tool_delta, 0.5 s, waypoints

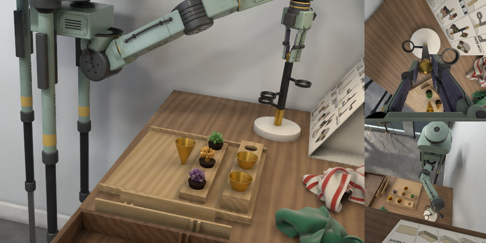R 385 345 1451, 0 100 0, 63 0 -78, 25. Base. Camera 619, 3 39 92, 100 -9 0

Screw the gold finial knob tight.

R500500501500501496515
